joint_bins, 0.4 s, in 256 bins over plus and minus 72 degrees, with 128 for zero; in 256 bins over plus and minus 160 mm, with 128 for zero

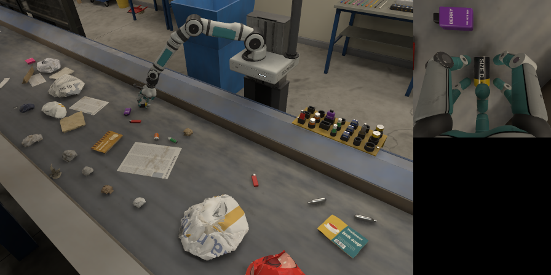R joints 51 66 74 5 15 136, 529 -566 27, 28 -31 -91, -93 15 -34, 51, tips 0 -47 147, 45 -15 147, 19 26 147, 13 -17 93, -31 -10 147. Torso joints 796. Base. Camera 1477 933 1189, -53 -53 -66, -65 76 -8

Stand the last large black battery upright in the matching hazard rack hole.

128 128 128 128 128 128 73 128 128 128 128 128 128 124 122 130 128 128 128 134 131 130 128 128 128 128
